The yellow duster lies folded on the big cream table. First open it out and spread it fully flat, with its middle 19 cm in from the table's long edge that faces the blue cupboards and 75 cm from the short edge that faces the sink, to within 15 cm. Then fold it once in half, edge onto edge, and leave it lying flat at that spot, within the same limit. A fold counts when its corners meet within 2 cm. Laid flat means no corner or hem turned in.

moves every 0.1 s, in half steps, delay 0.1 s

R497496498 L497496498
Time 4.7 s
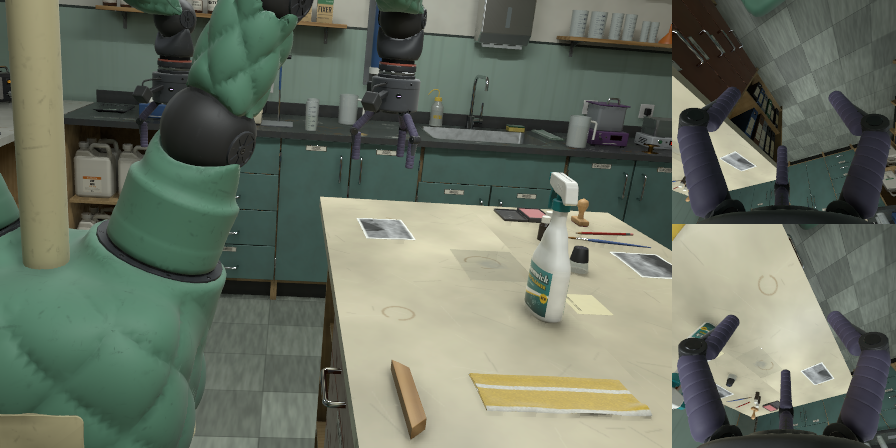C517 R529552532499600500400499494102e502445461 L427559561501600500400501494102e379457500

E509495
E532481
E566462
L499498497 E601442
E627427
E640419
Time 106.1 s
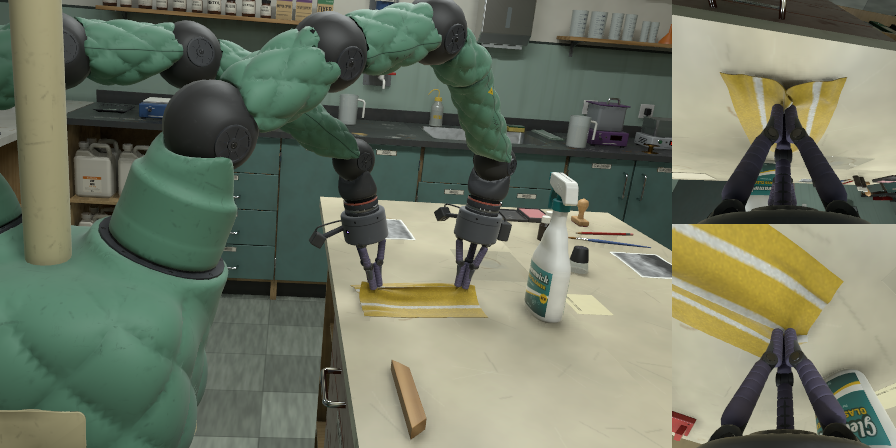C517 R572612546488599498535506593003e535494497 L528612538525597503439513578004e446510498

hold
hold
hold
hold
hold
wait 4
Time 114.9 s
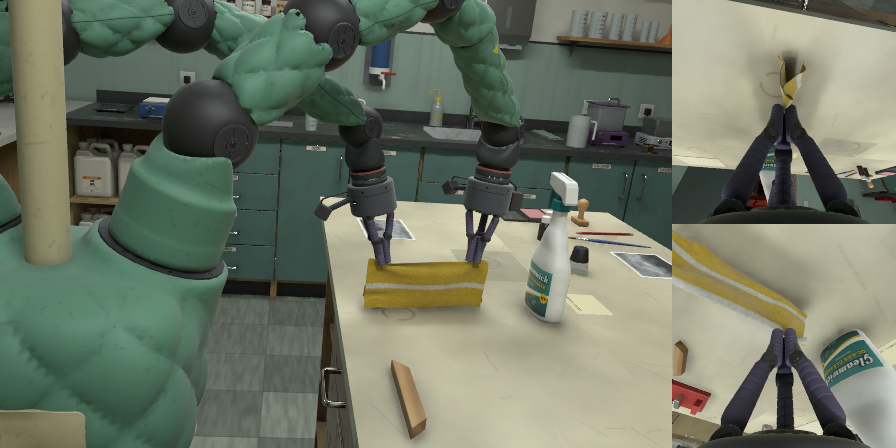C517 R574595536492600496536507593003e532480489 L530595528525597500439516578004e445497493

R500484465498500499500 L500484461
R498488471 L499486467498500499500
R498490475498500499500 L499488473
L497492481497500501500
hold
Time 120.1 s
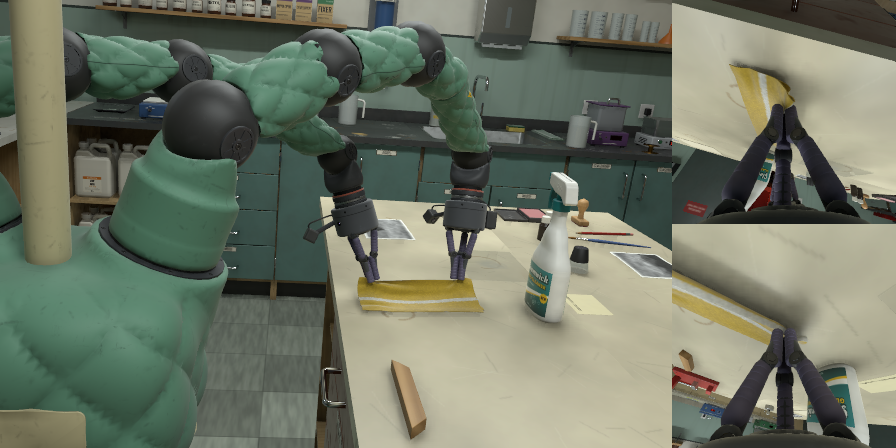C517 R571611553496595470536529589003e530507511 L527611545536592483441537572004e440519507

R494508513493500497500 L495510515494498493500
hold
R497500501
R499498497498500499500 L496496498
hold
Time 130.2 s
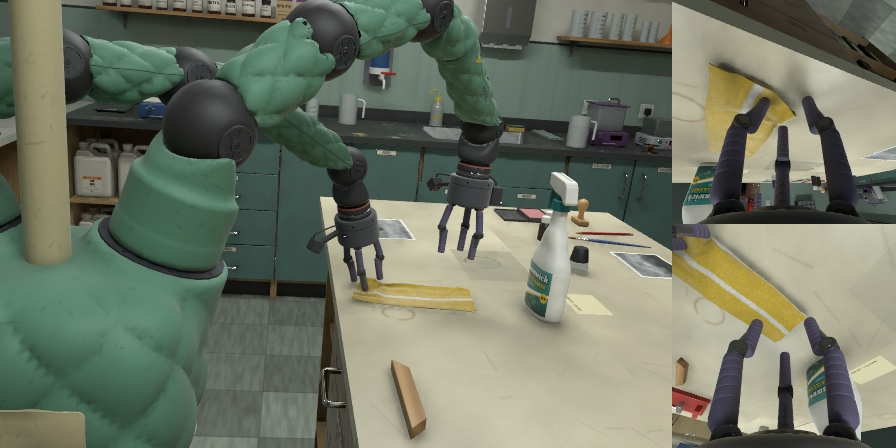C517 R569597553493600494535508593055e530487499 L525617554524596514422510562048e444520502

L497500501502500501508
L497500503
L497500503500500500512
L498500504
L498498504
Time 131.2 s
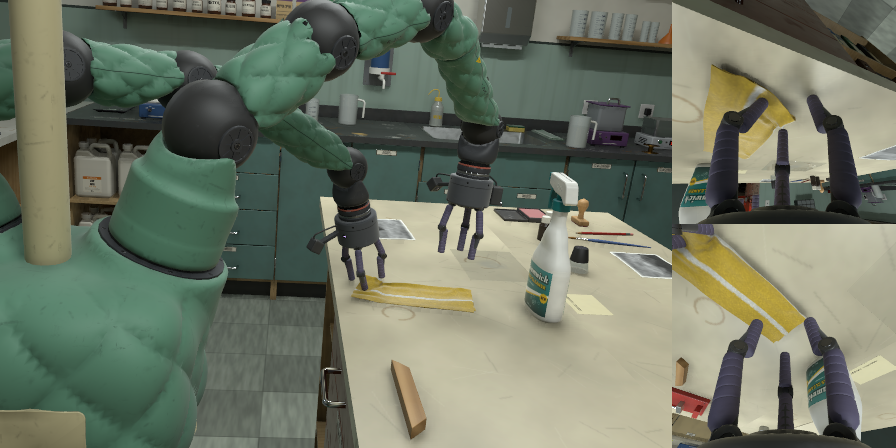C517 R569597553493600494535508593055e530487499 L525617556524596515422510562059e444521502

R476518489501516498500 L502480501486510483500
R472524490503520497491 L503480499485510480489
R468528488504522495500 L503480499483512479500
R465532486502526495497 L503484499483512479495
R463534485503526493500 L502486496483512479500
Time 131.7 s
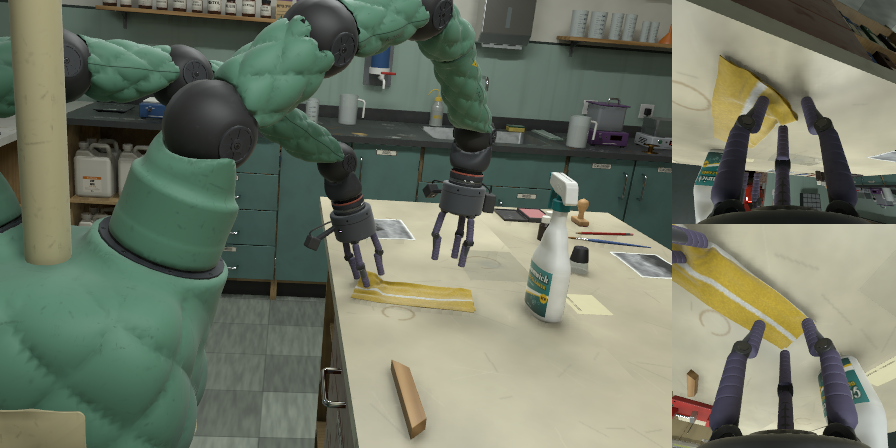C517 R565602551494600496547506588046e529485498 L526614556535593504428524565042e440519507

R461534485502528495497 L502488496483512479496
R462532487505528494500e500498504 L501488498483512479500
R460532486502528495500 L501488498483512479496
R464530488502526495500 L501490498483510479500
R468528488502524495497 L502492496483510479500
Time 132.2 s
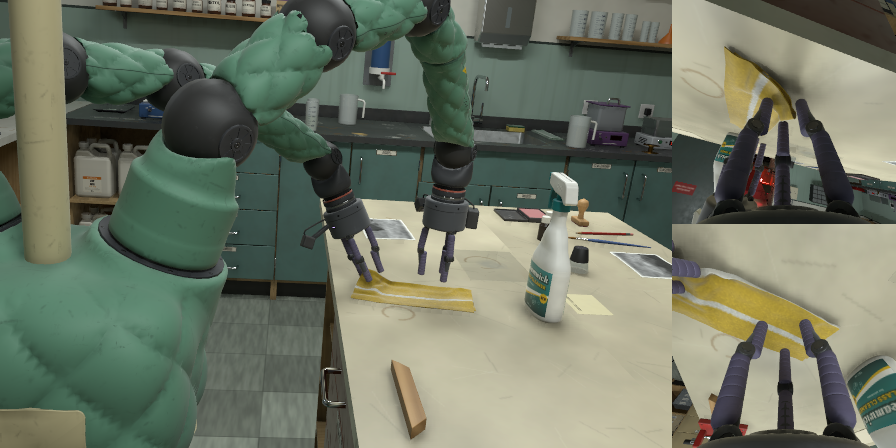C517 R558610549498600499563502578043e528484498 L527613556548587490439541567030e436523511

R473524488502520495500 L498496495483510479500
R478520490503518497500 L496496494484512482500
R484518493 L495496496489508486500
R492514499
R498512499501502498500
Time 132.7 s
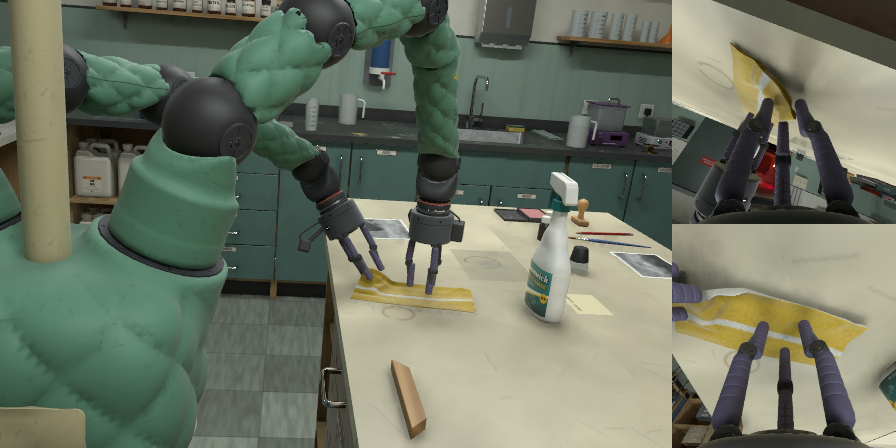C517 R553615547500600501572499569040e528485498 L527612556557579478449555566030e434529514

R501512498
R499512497 L495496496
R497512497
hold
hold
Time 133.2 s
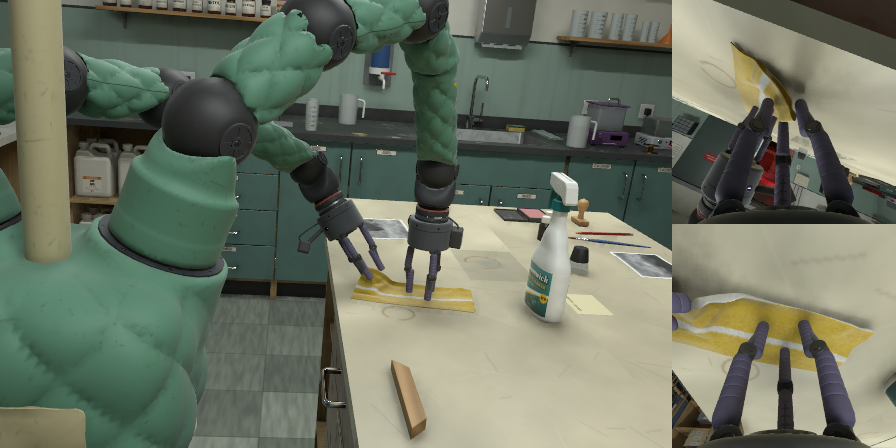C517 R553618548501600501573499569040e528487499 L527612556558579477450556566030e434529514

L495494498
L492492499
L488490501
L487488501
L487488501
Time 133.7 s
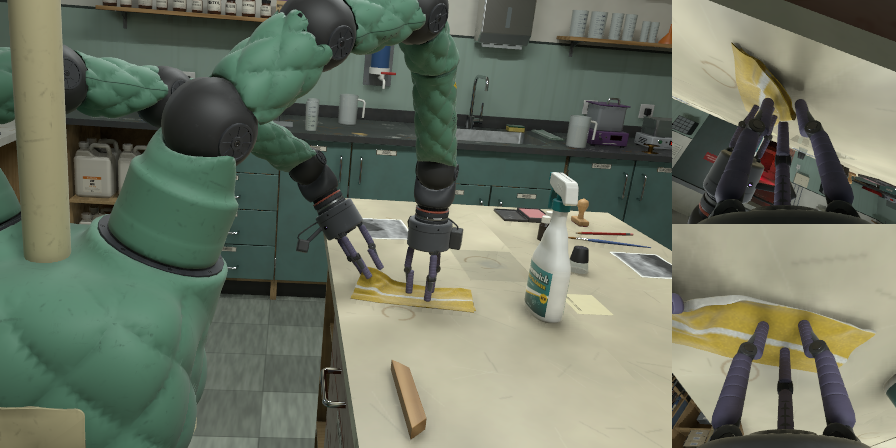C517 R553618548501600501573499569040e528488499 L526612556558579477450556566030e433528515

L489486500
L491486500
L491488500
L492490499
hold
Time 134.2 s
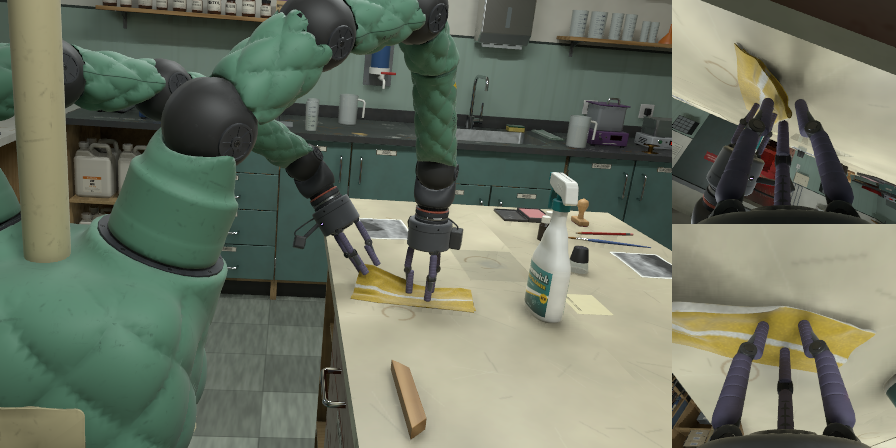C517 R553618548501600501573499569040e528488499 L525610557558579477450556566030e432525515

hold
hold
hold
L495494498
L491492500
L490490502
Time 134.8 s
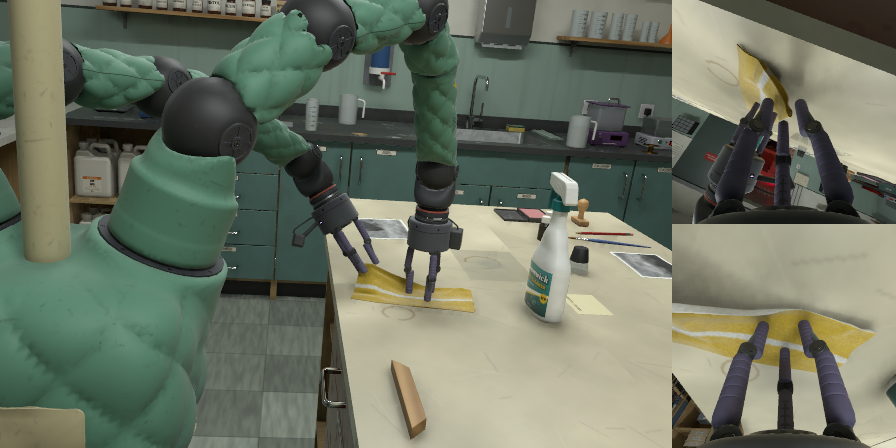C517 R553618548501600501573499569040e528488499 L524610557558579477450556566030e431524515

L489490504
L488490501
L488490501
L488490501
L490490502
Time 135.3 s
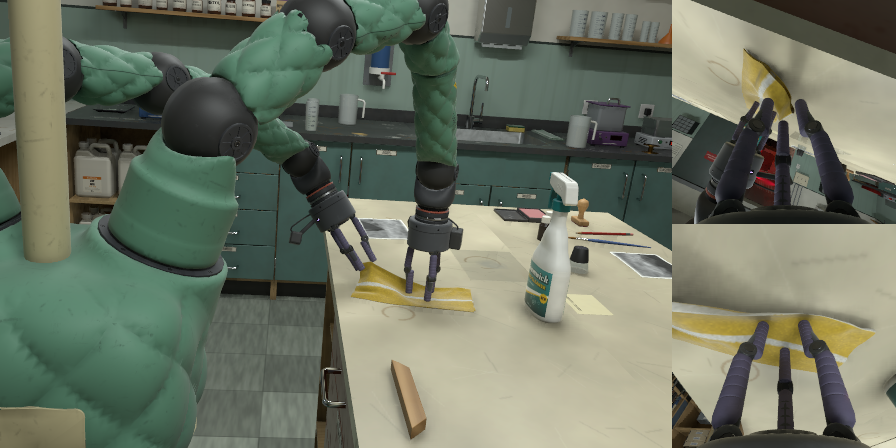C517 R553618548501600501573499569040e528487499 L523609558557579477450556566030e431523516

L492490503
L493492501
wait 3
R497502497 L494492499
hold
L491492500
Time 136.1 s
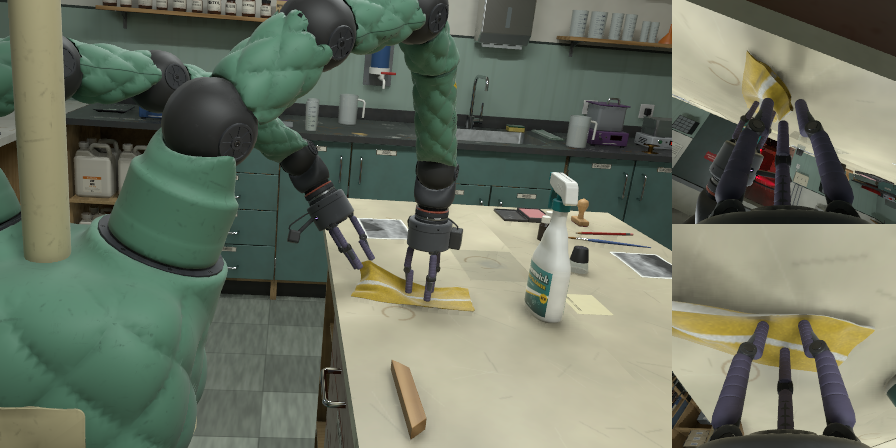C517 R553618548501600501573499569040e528487499 L522608558557579477450556566030e430522516

L490492502
L490490502
L490490502
L490490502
L489490504
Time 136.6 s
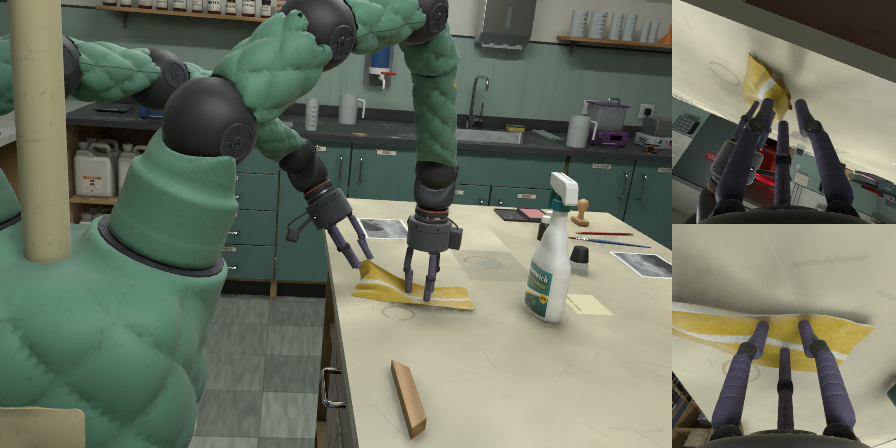C517 R553618548501600501573499569041e528487499 L521608558557579477450556566030e429522517

L489492504
L489490504
L489490504
hold
hold
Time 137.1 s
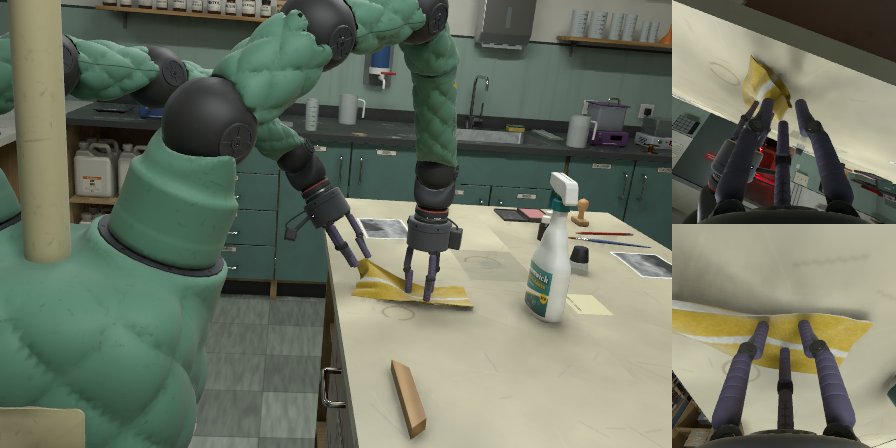C517 R553618548500600501573499569040e528487499 L520607559557579477450556566030e429521517

hold
L495492498496488505500
L495492498489478510500
L494492495485468513500
L494492495485464515500
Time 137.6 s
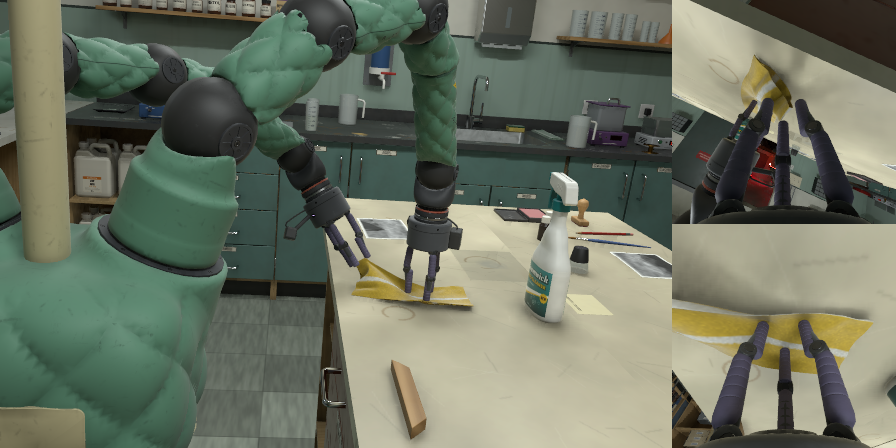C517 R553618548500600501573499569040e528487499 L520607559556580478442557558030e429520517

L494492495484462517500
L495492496484460517500
L495492496484460517500
L496492494485460515500
L495492496485460515500
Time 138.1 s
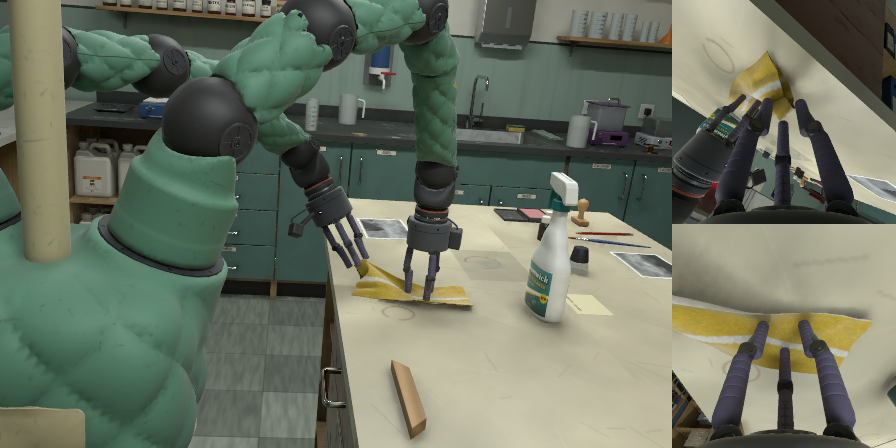C517 R553618548500600501573499569040e528487499 L520607558552584483423554534030e430516515

L495492496485460513500
L495492496485460515500
L496492494485460513500
L498492495487460514500
L498492495487460514500
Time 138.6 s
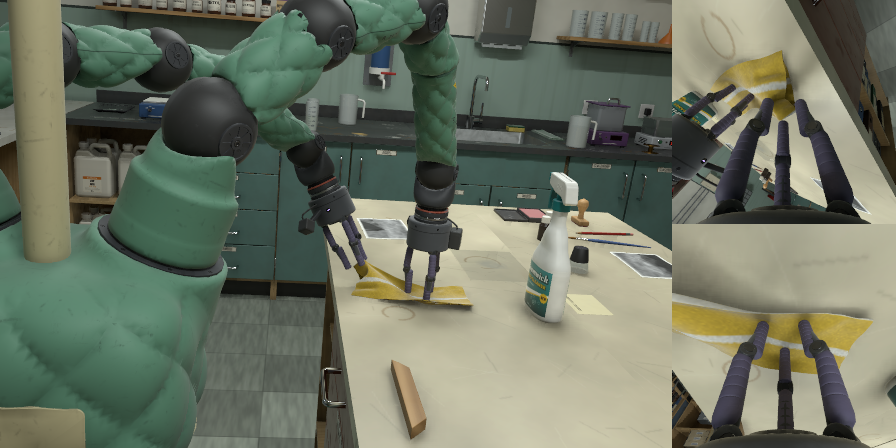C517 R553618548500600501573499569040e528487499 L520607557548587487413549506030e432513513

L497490497487458514500
L498490495485458513500
L498492495487458514500
L500492496487458514500
L499492497488458512500
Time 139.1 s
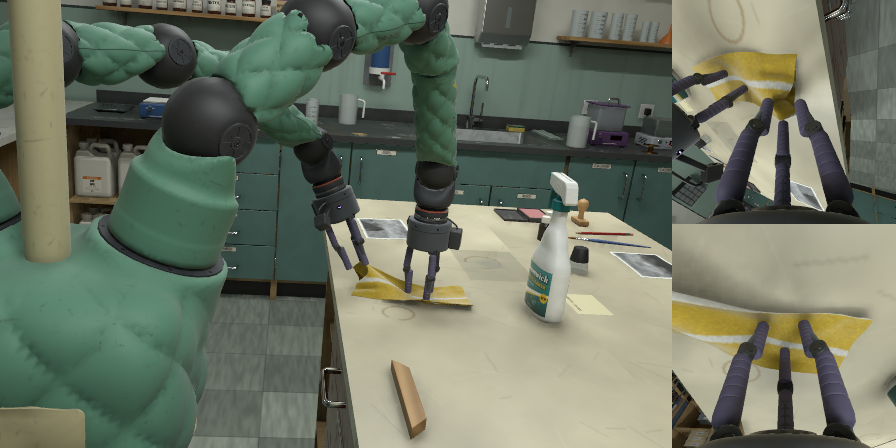C517 R553618548500600501573499569040e528487499 L521607556542590491411539477030e434512512

L499492497488456512500
L498492499488456512500
L499494497488456512500
L500494500490458513500
L501494498490458513500
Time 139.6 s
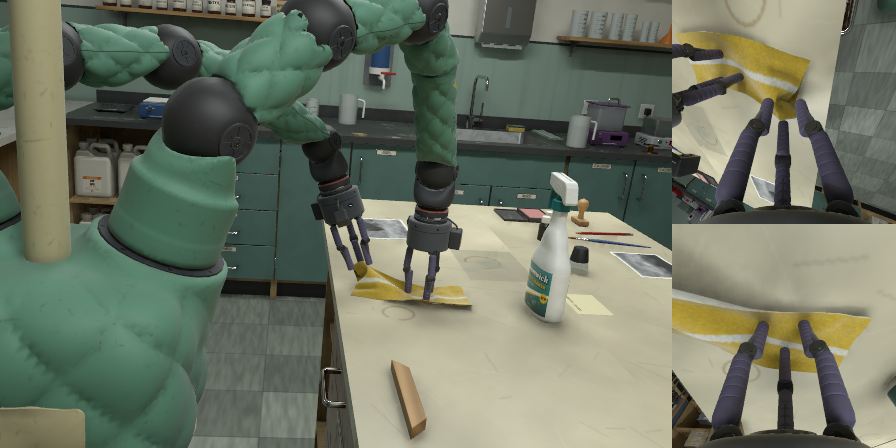C517 R553618548500600501573499569040e528487499 L521607556537593494419529449030e436513510

L500494500490456513500
L502496496491458511500
L502500495494470508500
hold
L499496497499494502500
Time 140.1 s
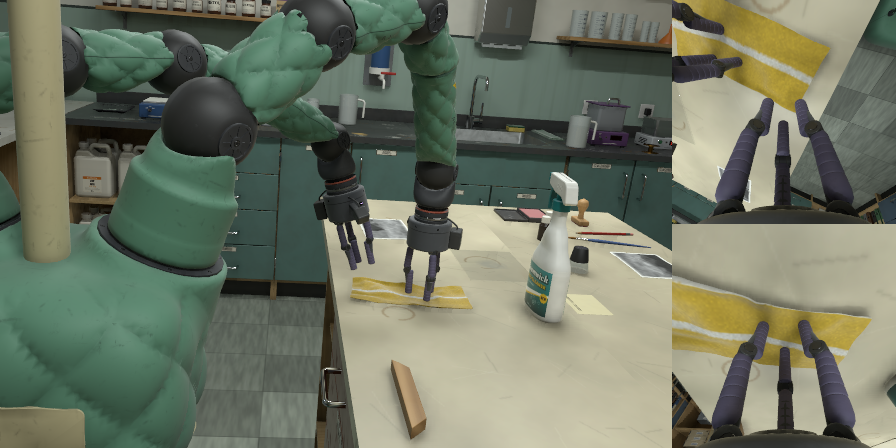C517 R553618548501600501573499569040e528488499 L522607556531595497432520429030e439514508

hold
R497502497
hold
R497500497 L497496497500504500504
R497494497 L497496497503510499500
R497484497 L495496496504518500500
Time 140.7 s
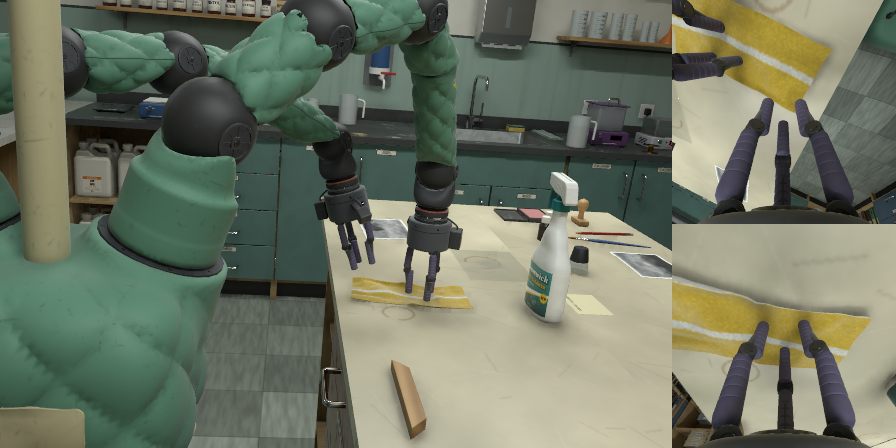C517 R553618548501600501573499569040e528488499 L522607556531595497432520430033e439515508

R497476497 L494494495506522501500
R497466497500500500500 L493492492508528501500
R497462497 L492490490511530500500
R497464497 L490490487511532500500
R497470497 L490490487511534500504
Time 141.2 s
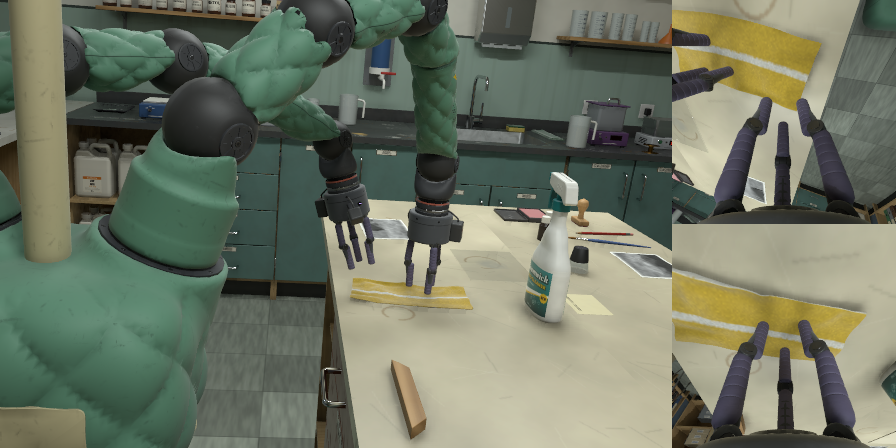C517 R553613548501600501573499569040e527484498 L521606555530595497420523445034e439513508

R497480497 L490490487511538500503
L490490487511540500500
L490492487513542501505
L490492487513544501500
L490490487513546501504
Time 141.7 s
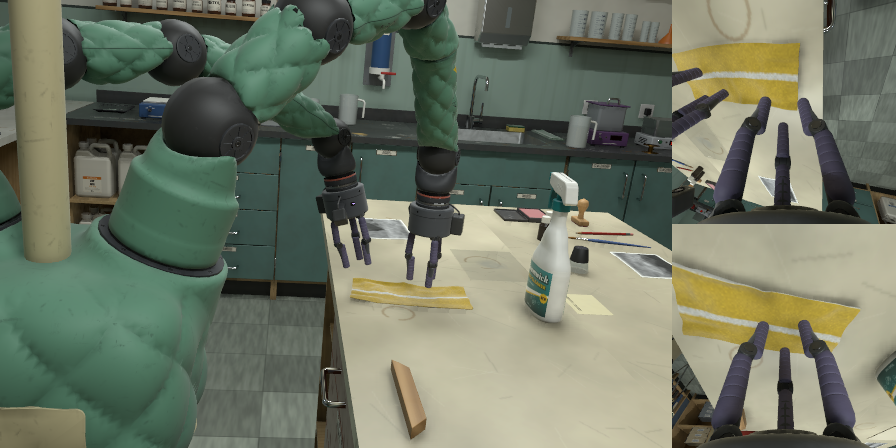C517 R553611547501600501573499569040e527482497 L520605553528596496408526471037e438510507

L490490487513546501500
L491490485514546502506
L491490485514548502500
L491488485514548502500
L489488486514548502500
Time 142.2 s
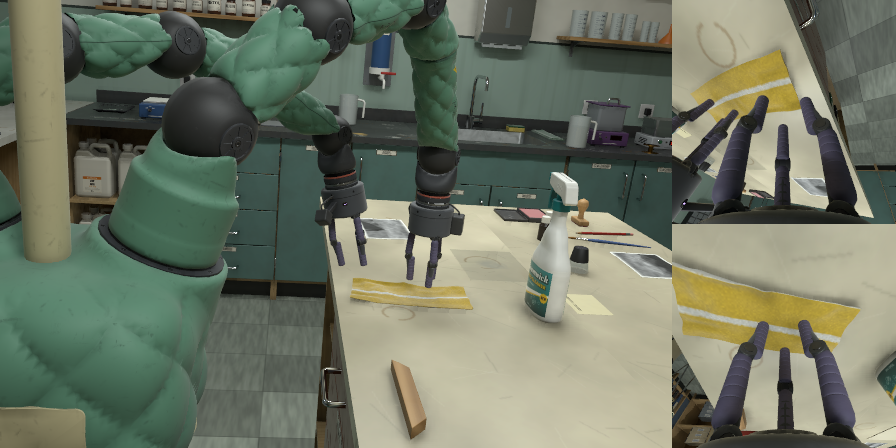C517 R553611547501600501573499569040e527482497 L519603550526597496404526505043e438507506

L489488486514548502503
R496494498 L490488489514548502500
L490488489514548502500
L490490487513548501500
L490490487513546501504
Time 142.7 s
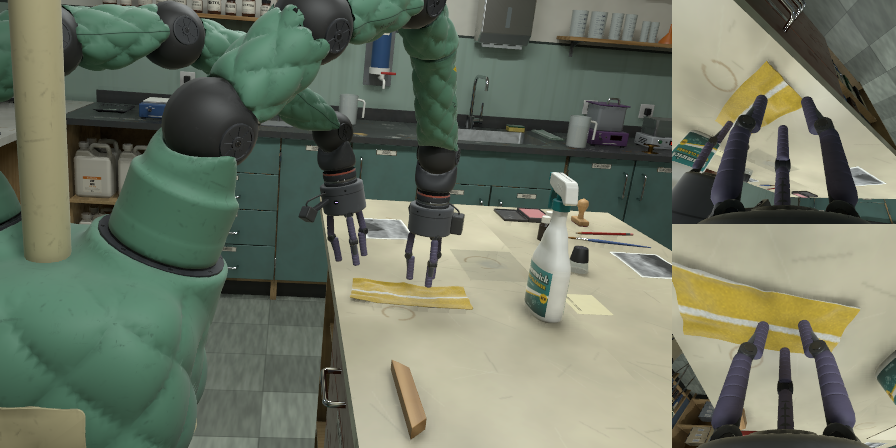C517 R553611547501600501573499569040e527482497 L517602548523597497411522539046e438503505

L490490489513544501500
L490490489513542501500
L490490489513540501500
L492490490511538500503
L493490490511536500500
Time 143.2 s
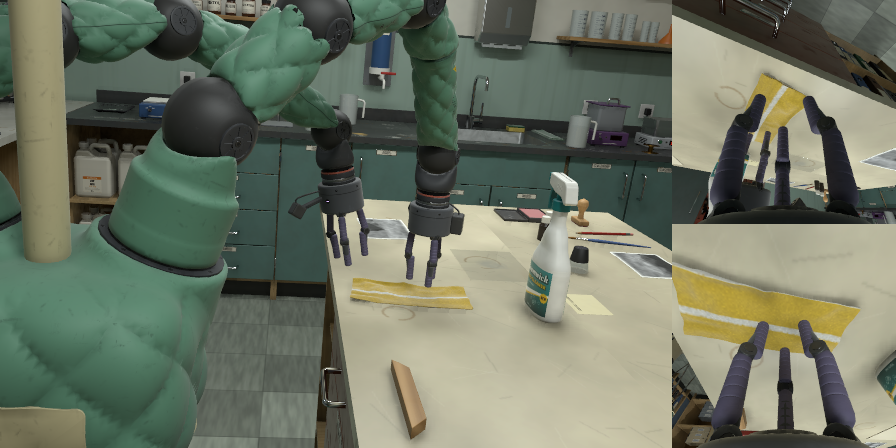C517 R553611547501600501573499569040e527482497 L515601546522598499426517565053e437500504

L493492490509534500500
L493490492508530501500
L493490492508528501500
L493492492508526501500
L494494493506520501505
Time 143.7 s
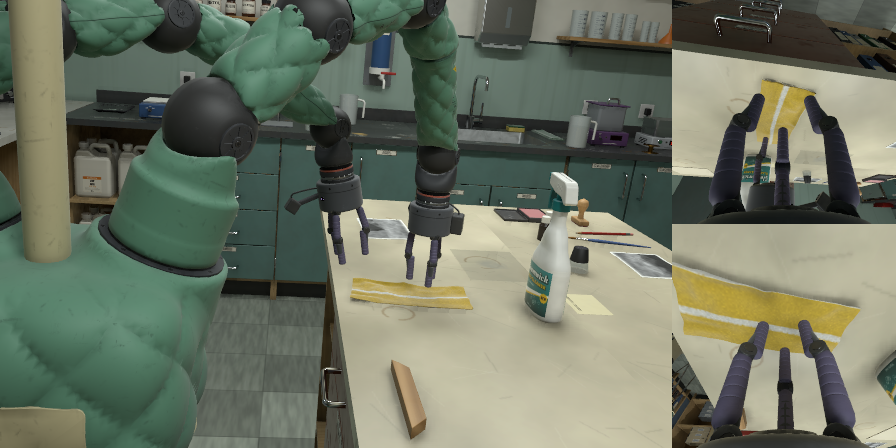C517 R553611547501600501573499569040e527482497 L515600545521598500442512581053e437497503

hold
hold
hold
L496496498500500500497
hold
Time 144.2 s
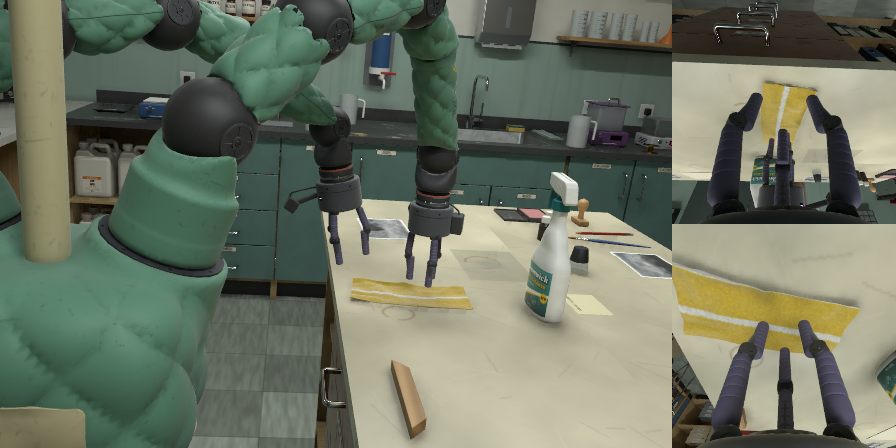C517 R553611547501600501573499569040e527482497 L514600545521598501446511584058e437497503

hold
hold
hold
hold
R506486505500504500507 L483486499500500500505
R514474513500510500517 L468474503501500503513
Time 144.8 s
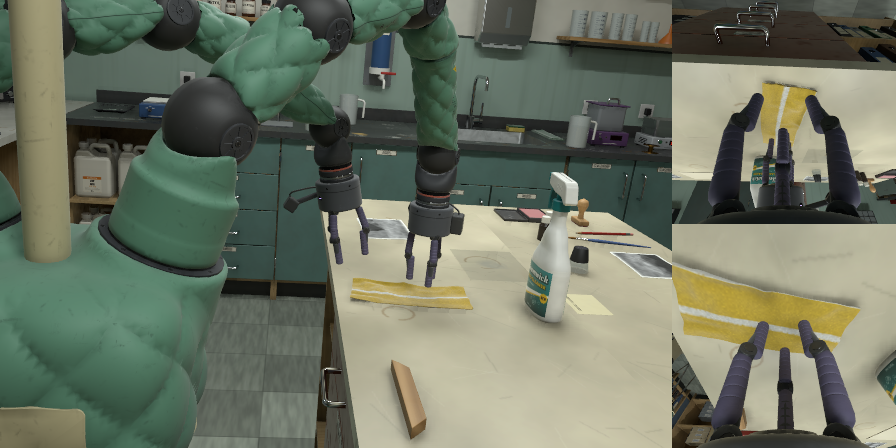C517 R553611548501600501573499568040e527482497 L514599545521598500446511584055e436497503

R521456521500516500500 L453460512500500504500
R526446525500518500530e496500498 L444450517499500506521
R533436530500522500500 L436446520499500506500
R534434533500524500520 L431442522499500506508
R535428535500526500500 L423440525500500509500
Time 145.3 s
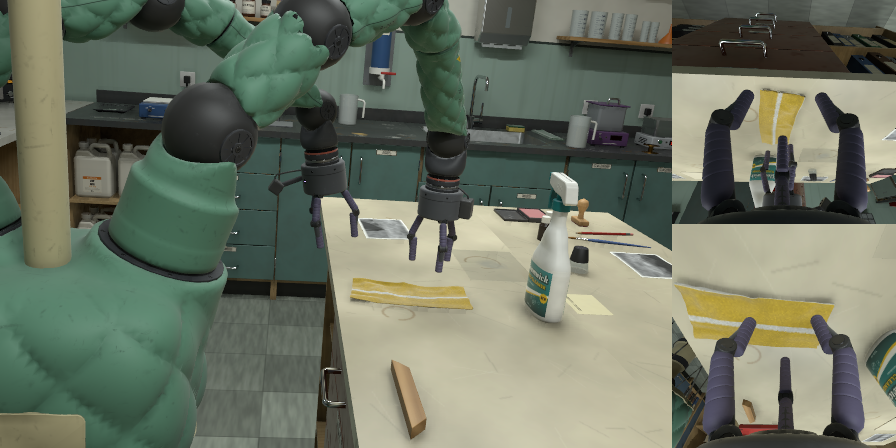C517 R558601553501600500581499558081e526481497 L503591548517598500446509584087e429489504

R535428535500526500512 L421440526500500509508
R531432534500524500500 L420446521500500509500
R528438530500522500507 L426448519499500508504
R523444526500520500500 L436456515
R520452520500516500500 L449464512499500506500
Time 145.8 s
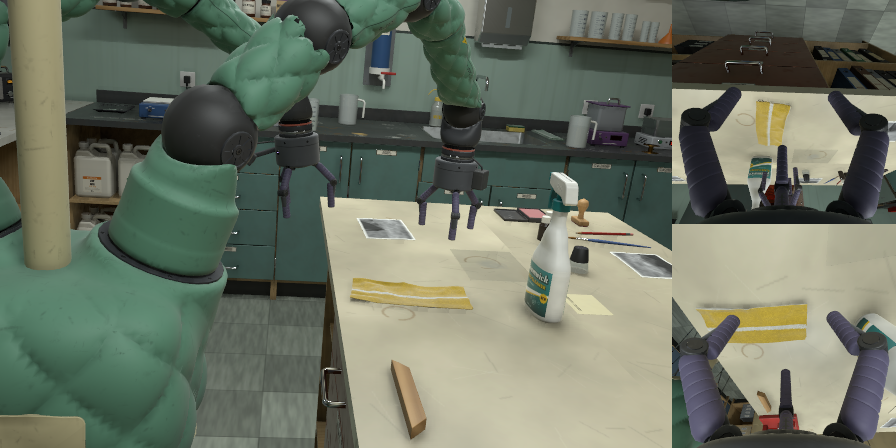C517 R565588560501600500590499544100e525480498 L488580553513599500445507584100e419479505

R512468512501512498500 L465476509
R506482505
hold
R499494497500500500500
hold
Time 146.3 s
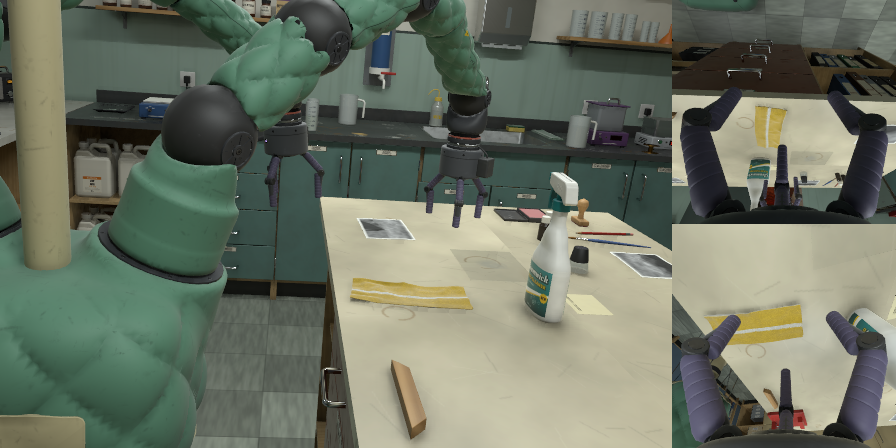C517 R567585562501600500592499539100e525480498 L484578554511599500445506584100e416477505

hold
hold
hold
hold
hold
